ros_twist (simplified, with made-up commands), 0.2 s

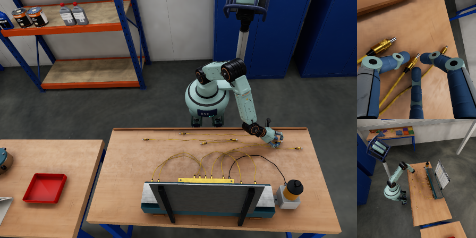R 358 430 26, -8 76 -65, 83 41 38, 21, tips 0 -21 145, 13 8 145, -17 9 145. Base. Camera 1204 -18 1310, -62 -11 -78, -6 99 -10

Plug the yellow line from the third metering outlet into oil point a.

twist: {linear: {x: -0.002, y: 0.000, z: -0.001}, angular: {x: 0.00, y: 0.00, z: 0.00}}
gripper: {position: 0.008}
thumb: {thumb_x: 0.000, thumb_y: 0.007, thumb_z: 0.002}
index: {index_x: 0.016, index_y: 0.008, index_z: 0.010}
middle: {middle_x: 0.005, middle_y: -0.001, middle_z: 0.004}
cmd_vel: {linear: {x: 0.000, y: 0.000}, angular: {z: 0.00}}
